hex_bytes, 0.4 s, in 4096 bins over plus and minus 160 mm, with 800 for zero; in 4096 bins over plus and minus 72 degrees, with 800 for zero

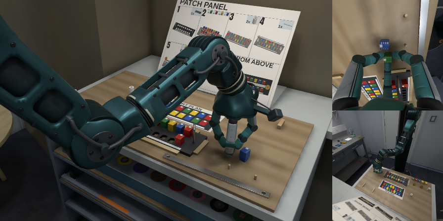R 149 428 567, 1 100 0, -96 1 -27, 19, tips 0 -19 152, 18 10 152, -12 7 150. Base. Camera 464, 0 51 86, 100 0 0

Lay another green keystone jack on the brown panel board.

800800800800800800C6380079F8058468248037A583681A800800800
